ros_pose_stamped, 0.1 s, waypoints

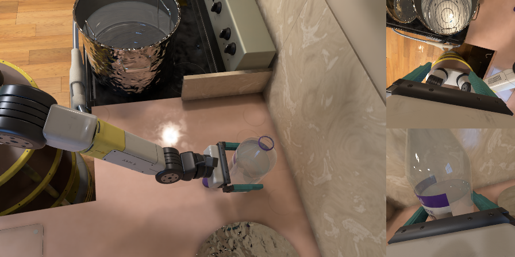R 921 -353 91, 96 -7 -26, -7 -100 0, 110. L 347 79 462, 0 0 -100, 0 -100 0, 110. Camera 607 -600 883, 18 44 -88, 98 -19 10
right_pose: {position: {x: 0.9208, y: -0.3532, z: 0.0909}, orientation: {x: 0.793, y: -0.030, z: 0.609, w: 0.021}}
right_gripper: {position: 0.1100}
left_pose: {position: {x: 0.3470, y: 0.0785, z: 0.4623}, orientation: {x: -1.000, y: 0.000, z: 0.001, w: 0.000}}
left_gripper: {position: 0.1100}

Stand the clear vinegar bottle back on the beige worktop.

right_pose: {position: {x: 0.9108, y: -0.3524, z: 0.1048}, orientation: {x: 0.791, y: -0.031, z: 0.611, w: 0.020}}
left_pose: {position: {x: 0.3467, y: 0.0780, z: 0.4624}, orientation: {x: -1.000, y: 0.000, z: 0.001, w: 0.000}}
